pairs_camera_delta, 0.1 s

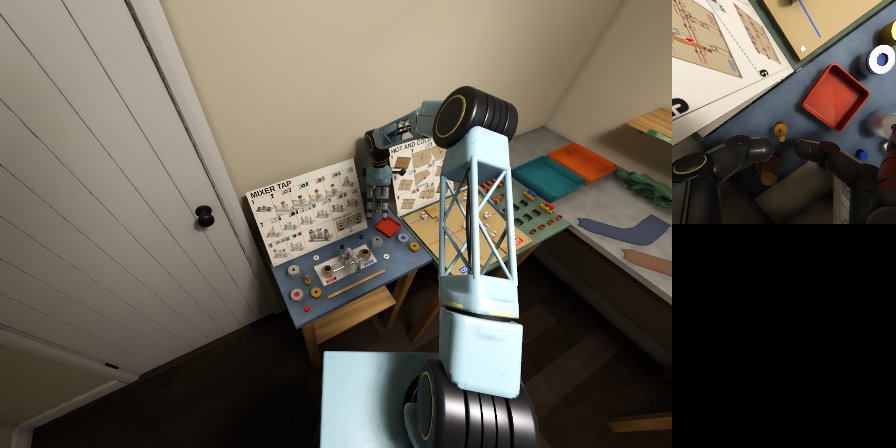R 186 -106 1160, 12 70 70, -19 71 -68, 22, tips 0 -23 157, 30 125 157, 0 21 160, -30 125 157. Base. Camera 907, 0 -64 -77

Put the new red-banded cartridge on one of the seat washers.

position x=+0 y=+1 z=+1 rotation rx=+0.1 ry=+0.0 rz=-0.1 grip=+1 thumb thumb_x=+0 thumb_y=+0 thumb_z=+0 index index_x=+0 index_y=+0 index_z=+0 middle middle_x=+0 middle_y=+0 middle_z=+0 ring ring_x=+0 ring_y=+0 ring_z=+0
